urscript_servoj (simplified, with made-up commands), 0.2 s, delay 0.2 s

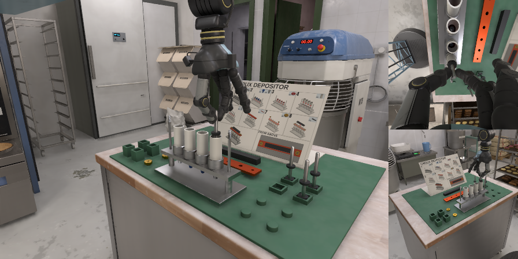R joints -10 44 -2 132 8 1 11, 530 61 1133, 7 -1 -100, 98 -19 7, 4, tips 0 -14 175, 30 97 176, 0 13 177, -30 99 175. Torso joints 895. Camera -15 -260 1277, 78 56 -28, 58 -82 -2
servoj([-0.1701, 0.7660, -0.0333, 2.2975, 0.1412, 0.0146, 0.1939])
rq_move(248)
set_thumb([0.000, -0.014, 0.175])
set_index([0.030, 0.097, 0.176])
set_middle([0.000, 0.013, 0.177])
set_ring([-0.030, 0.099, 0.175])
set_torso([0.895])

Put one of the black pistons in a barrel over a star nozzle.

servoj([-0.1557, 0.8356, -0.0194, 2.2810, 0.1396, -0.0424, 0.1920])
rq_move(255)
set_thumb([0.000, -0.001, 0.170])
set_middle([0.000, -0.008, 0.168])
